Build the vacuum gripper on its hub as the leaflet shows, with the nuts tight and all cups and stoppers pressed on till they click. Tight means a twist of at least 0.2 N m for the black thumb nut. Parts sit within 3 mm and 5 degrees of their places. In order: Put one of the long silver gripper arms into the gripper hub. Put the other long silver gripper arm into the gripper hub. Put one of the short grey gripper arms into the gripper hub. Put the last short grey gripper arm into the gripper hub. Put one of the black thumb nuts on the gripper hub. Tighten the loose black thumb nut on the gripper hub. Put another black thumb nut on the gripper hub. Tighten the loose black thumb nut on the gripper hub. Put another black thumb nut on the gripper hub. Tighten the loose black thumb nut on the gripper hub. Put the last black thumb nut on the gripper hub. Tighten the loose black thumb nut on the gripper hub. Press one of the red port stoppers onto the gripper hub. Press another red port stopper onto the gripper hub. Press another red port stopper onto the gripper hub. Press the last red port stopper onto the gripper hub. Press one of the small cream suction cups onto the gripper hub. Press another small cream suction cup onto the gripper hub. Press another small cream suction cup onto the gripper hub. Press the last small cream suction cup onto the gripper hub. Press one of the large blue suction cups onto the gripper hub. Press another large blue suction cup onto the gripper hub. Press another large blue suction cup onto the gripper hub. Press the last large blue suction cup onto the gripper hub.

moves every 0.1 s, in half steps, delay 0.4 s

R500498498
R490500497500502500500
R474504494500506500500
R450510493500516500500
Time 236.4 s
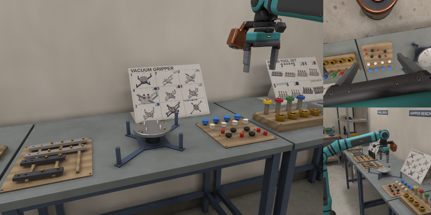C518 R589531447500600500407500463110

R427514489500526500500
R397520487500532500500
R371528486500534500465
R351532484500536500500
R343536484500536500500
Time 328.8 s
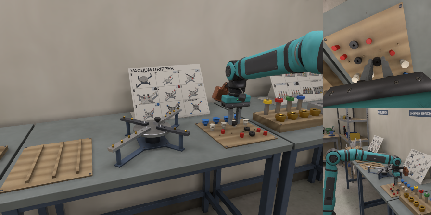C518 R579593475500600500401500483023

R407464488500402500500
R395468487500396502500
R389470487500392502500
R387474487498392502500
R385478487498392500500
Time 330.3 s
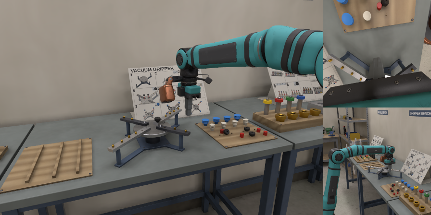C518 R526579469501600500545500411000

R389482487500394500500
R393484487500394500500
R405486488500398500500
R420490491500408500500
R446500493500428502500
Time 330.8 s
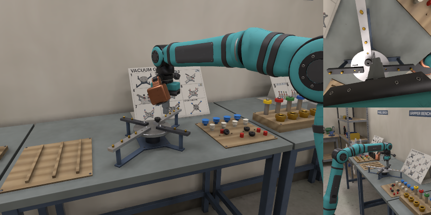C518 R502575466500600500594500467000

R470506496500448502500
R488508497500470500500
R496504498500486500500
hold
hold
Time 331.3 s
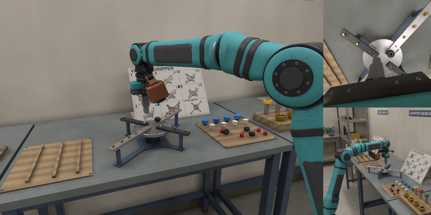C518 R483573464500600500594500535000

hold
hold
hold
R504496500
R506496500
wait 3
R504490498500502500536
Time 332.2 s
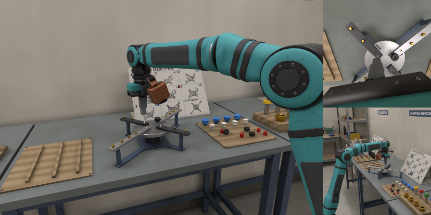C518 R481575463500600500588500547000

R506484498498506500500
R518480499498510500500
R532482498496514500500
R548484497496520498500
R558488496494526498500
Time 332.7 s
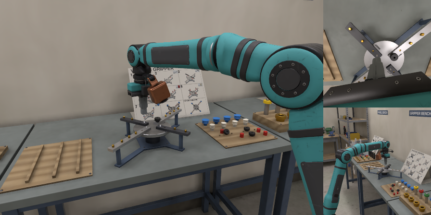C518 R482574464500600500589500546010

R564490496492532497500
R568492498490536497500
R568494496488540497500
R568496496488544497500
R568496496486548499500
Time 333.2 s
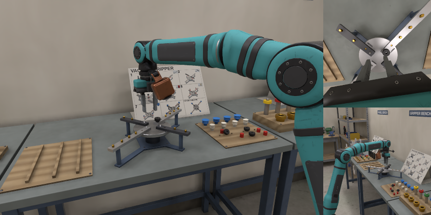C518 R489571463501600497594500534036

R569496494486552499500
R566496496486556501500
R565496494484560501500
R565496494484562503500
R564498496484564505500
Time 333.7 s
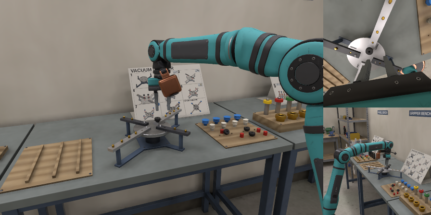C518 R503571463500599488600500504036

R562496496484566507500
R562496498483568509500
R560494498485570511500
R560496500485572513500
R560496500487572515500
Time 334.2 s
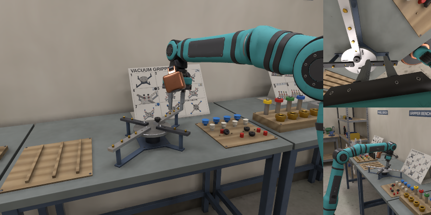C518 R516571463491597479592500462036

R560496500489572515500
R560496502491572517500
R560494504493574518500
R560494506495574520500
R560494506495574520500
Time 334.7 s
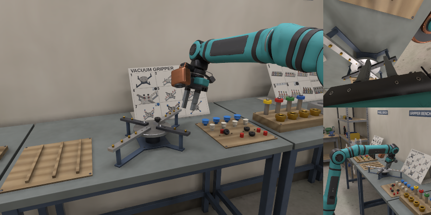C518 R528570463472593477562500422036

R562496506497572520500
R562496506501570518500
R564498508503568518500
R564500508505568516500
R566502508505566516500
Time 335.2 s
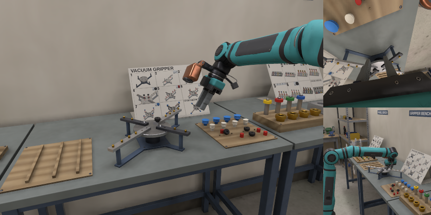C518 R539570464453588491520500402036

R566504508507564514500
R566510508509560513500
R564516508509558513500
R560526508509554511500
R556534508509550509500
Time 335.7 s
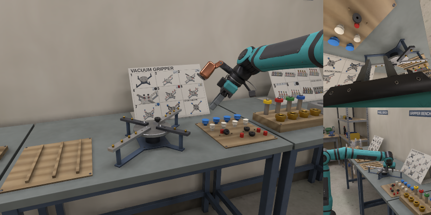C518 R553570467443580519466499406036

R546544505510546507500
R534552504510542507500
R522556501510538505500
R512558503510534505500
R506554502508528503500
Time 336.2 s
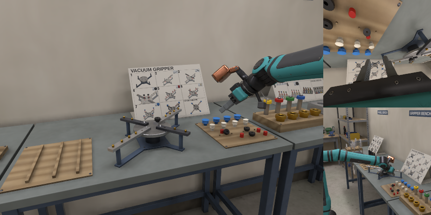C518 R566575469449574545433499426036

R504546500506522502500
R502534500504516500500
R502522498504512500500
R500512498
hold
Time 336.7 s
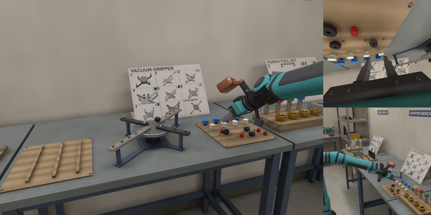C518 R569587470459569560417499445036

hold
hold
R500498498
hold
hold
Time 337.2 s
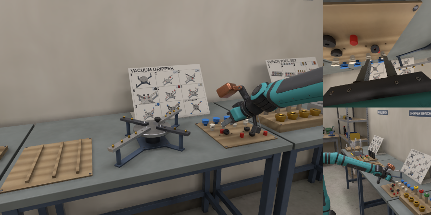C518 R570591470463567564413500451036

R498498498
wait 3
R500502498
R500506498
R500514496
R500520496
R500526496
R500528498
R500526498
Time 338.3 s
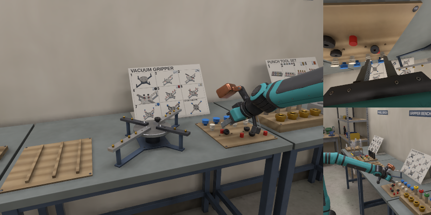C518 R569591470463567564413500451036

R500522500
R500516498
R500512498
hold
hold
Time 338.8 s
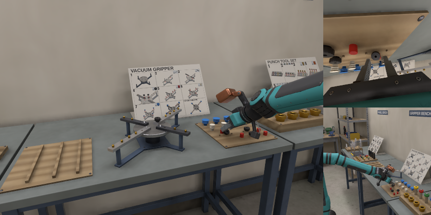C518 R569597470463567564413500451036

hold
R500498498500500500464
hold
hold
hold
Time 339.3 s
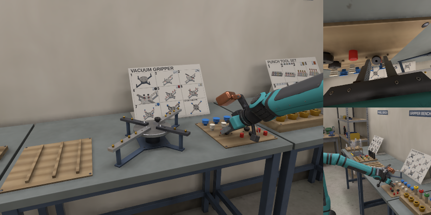C518 R569599470463567564413500451036

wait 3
R500488498
R500476498
R500458498
R500448498
R500458498
R500474498
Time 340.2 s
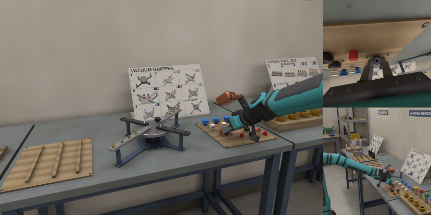C518 R569599470463567564413500451023

hold
hold
hold
R500490498500498500500
R500482498500496500500
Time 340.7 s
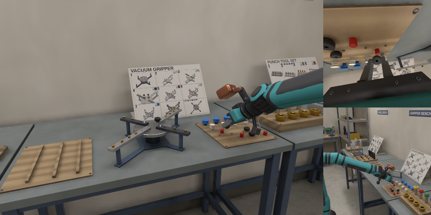C518 R569592470463567564413500451023

R500470498498490500500
R498460498496486498500
R496450496494480498500
R494442494494474496500
R488436493494468496500
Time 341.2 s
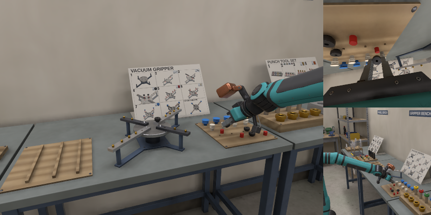C518 R569590470463568564414500449023

R480436493492464493500
R468444492492460493500
R457452489491456491500
R447462489491450491500
R441468488491446489500
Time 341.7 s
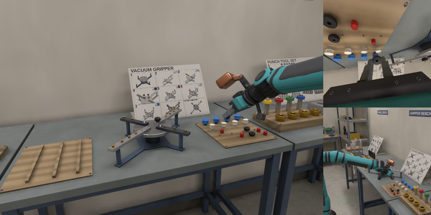C518 R568580469455571554423500436023

R437476488493444490500
R435482488493440488500
R433488488493438486500
R433492488493436484500
R435496488495432484500
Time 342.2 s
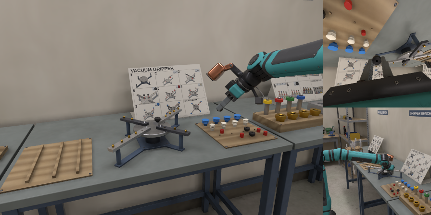C518 R559571468446577533449500414023

R437498488497430484500
R437500488499428482500
R437500488501428482500
R439500488503428480500
R441500490505428482500
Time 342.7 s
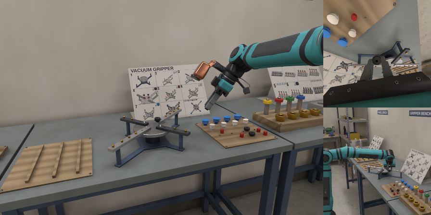C518 R547569465446584508486501401023

R440500492507428482500
R440500494507426482500
R440502494509426483500
R440500494511428485500
R440500496513430487500
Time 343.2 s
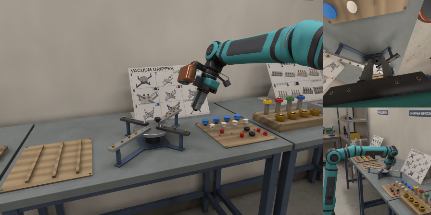C518 R533570463461591484541501409023

R442498498515430489500
R442500498517432491500
R440498498516434493500
R438498500516436493500
R438498502516438495500
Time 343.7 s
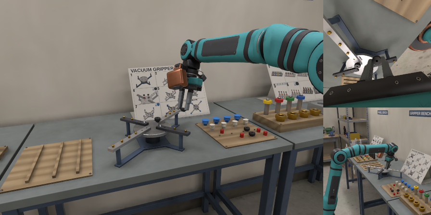C518 R520570462483596477581500441023

R438498502516440497500
R438498502516444499500
R438498500514448501500
R438498500514450501500
R436498500512454503500
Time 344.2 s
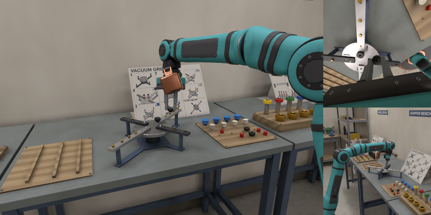C518 R508571462497599483599500484023

R436500502512458503500
R436502500510462503500
R438504500510468503500
R446506499508472503500
R458510499506478502500
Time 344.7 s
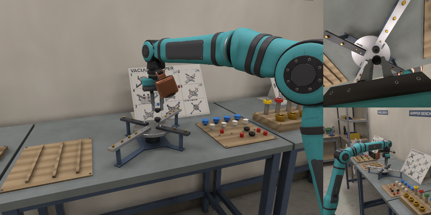C518 R495571463501600493598500521023

R474512500504484502500
R488514499502490502500
R498508500502494502500
R502504498
hold
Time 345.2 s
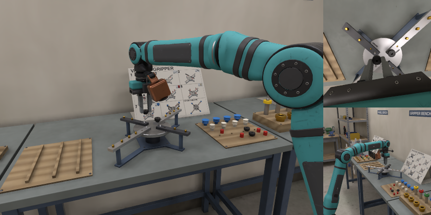C518 R484572463501600498592500540023

R502498498
hold
hold
hold
hold
